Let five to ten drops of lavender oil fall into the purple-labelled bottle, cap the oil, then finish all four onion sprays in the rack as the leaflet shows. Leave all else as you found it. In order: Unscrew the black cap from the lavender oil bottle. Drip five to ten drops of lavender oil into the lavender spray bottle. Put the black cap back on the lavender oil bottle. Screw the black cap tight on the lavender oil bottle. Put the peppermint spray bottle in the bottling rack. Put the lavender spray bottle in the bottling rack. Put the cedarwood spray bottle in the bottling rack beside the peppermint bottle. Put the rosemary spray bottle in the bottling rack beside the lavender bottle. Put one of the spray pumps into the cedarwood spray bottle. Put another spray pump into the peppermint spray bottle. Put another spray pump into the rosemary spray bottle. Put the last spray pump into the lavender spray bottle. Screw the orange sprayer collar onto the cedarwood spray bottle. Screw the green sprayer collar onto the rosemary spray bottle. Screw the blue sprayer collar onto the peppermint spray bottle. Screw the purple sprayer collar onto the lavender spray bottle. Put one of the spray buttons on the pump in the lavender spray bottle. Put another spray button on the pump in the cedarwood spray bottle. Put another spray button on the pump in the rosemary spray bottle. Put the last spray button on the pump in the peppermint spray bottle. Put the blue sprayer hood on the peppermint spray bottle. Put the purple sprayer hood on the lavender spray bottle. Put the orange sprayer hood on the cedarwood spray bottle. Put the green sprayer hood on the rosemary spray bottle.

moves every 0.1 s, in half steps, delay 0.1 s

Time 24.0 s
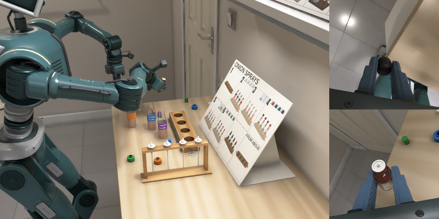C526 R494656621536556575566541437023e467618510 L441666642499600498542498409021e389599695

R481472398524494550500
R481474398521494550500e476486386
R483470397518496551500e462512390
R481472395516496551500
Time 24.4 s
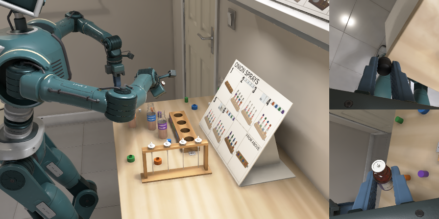C526 R490651600514552584547572448023e465614485 L441666642499600498542498409021e389599695

R481472395514494550500
R480476394513492551500
R479486399512490553500
R482510414510490549500
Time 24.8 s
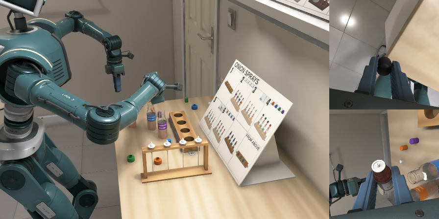C526 R486646579494546589520588456023e455619466 L441666642499600498542498409021e389599695

R486532435507492539500
R493544464503494522500
R498544483
R500528497
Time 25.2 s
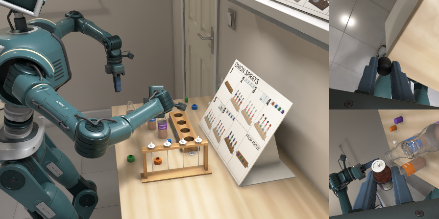C526 R484653567479539590501592460023e448625459 L441666642499600498542498409021e389599695

hold
hold
hold
R499500502498504509500
R500500503498508516500
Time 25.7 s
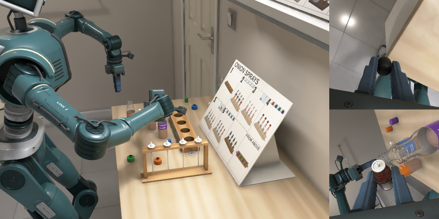C526 R484655567479539590501592460023e448626460 L441666642499600498542498409021e389599695

R500498503494512523500
R502496504492514529500
R502494504492514532500e509484502
R502494504494514533500
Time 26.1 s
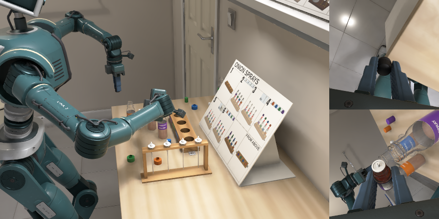C526 R483655568480540590483589457023e448625460 L441666642499600498542498409021e389599695

R505494504492514532500
R505494504492514532500
R505494504493514531500
R505496504492514532500
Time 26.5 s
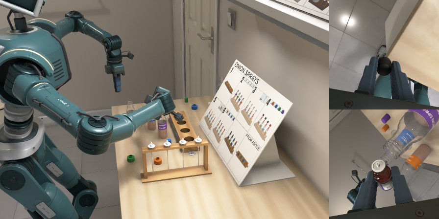C526 R483654568479540589459579455023e450622460 L441666642499600498542498409021e389599695

R505496504492514532500
R506496505492514532500
R505496504492514532500
R505496504492514532500
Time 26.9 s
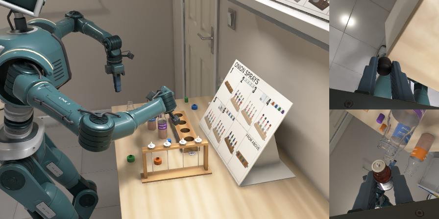C526 R484653569479540589437565456023e451621461 L441666642499600498542498409021e389599695

R507496503492514532500
R507498503492514532500e507484503
R507498503492514532500
R510496503493514531500
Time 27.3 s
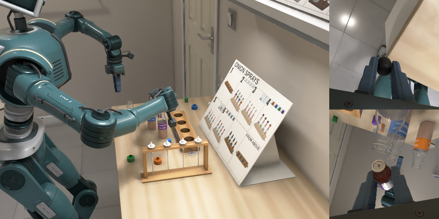C526 R484652570479540589420545460023e453619462 L441666642499600498542498409021e389599695

R507498503493512528500
R506500502495510522500
R503500502497506513500
hold
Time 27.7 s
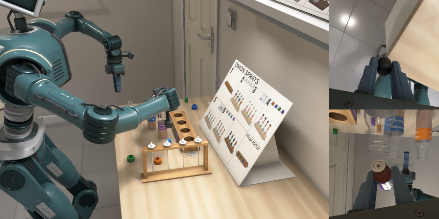C526 R486652570479540589410526466023e454617463 L441666642499600498542498409021e389599695

R500500500
hold
hold
hold
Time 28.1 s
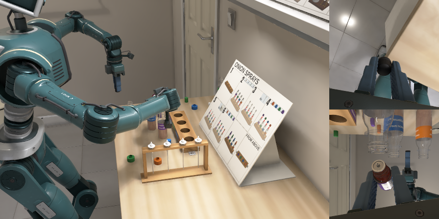C526 R486652570479540589409524467023e454617463 L441666642499600498542498409021e389599695

hold
hold
hold
hold
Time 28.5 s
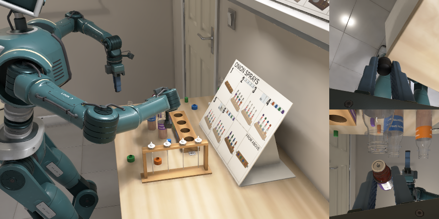C526 R486652570479540589409524467023e454617463 L441666642499600498542498409021e389599695

hold
hold
hold
hold
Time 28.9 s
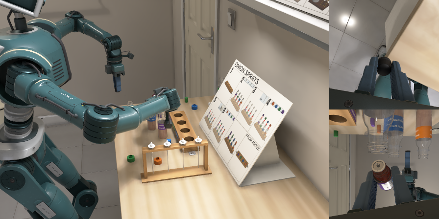C526 R486652570479540589409524467023e454617463 L441666642499600498542498409021e389599695

hold
hold
hold
hold
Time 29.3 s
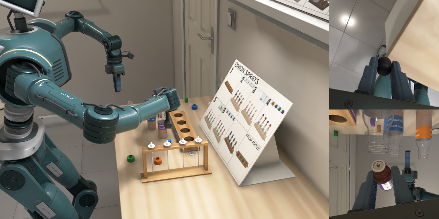C526 R486652570479540589409524467023e454617463 L441666642499600498542498409021e389599695

hold
hold
hold
hold
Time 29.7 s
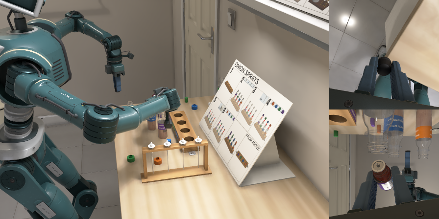C526 R486652570479540589409524467023e454617463 L441666642499600498542498409021e389599695

hold
hold
hold
hold
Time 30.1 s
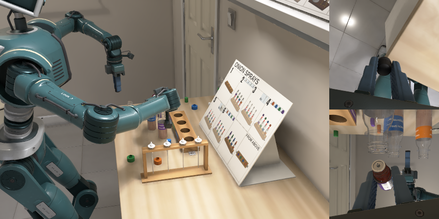C526 R486652570479540589409524467023e454617463 L441666642499600498542498409021e389599695

hold
hold
hold
hold
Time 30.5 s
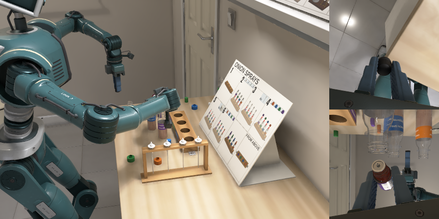C526 R486652570479540589409524467023e454617463 L441666642499600498542498409021e389599695

hold
hold
hold
hold
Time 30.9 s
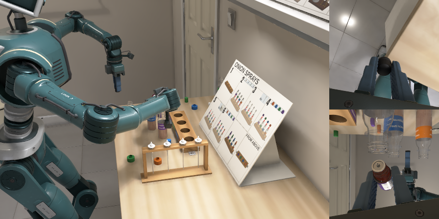C526 R486652570479540589409524467023e454617463 L441666642499600498542498409021e389599695

hold
hold
hold
hold
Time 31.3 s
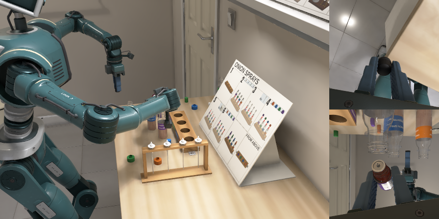C526 R486652570479540589409524467023e454617463 L441666642499600498542498409021e389599695

hold
hold
hold
hold
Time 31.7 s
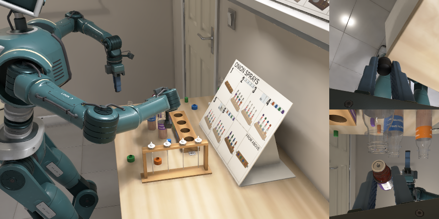C526 R486652570479540589409524467023e454617463 L441666642499600498542498409021e389599695

hold
hold
hold
hold
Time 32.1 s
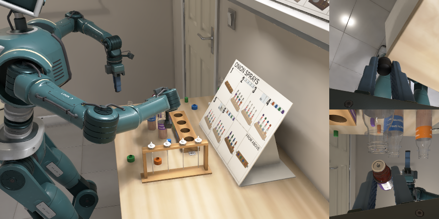C526 R486652570479540589409524467023e454617463 L441666642499600498542498409021e389599695

hold
hold
hold
hold
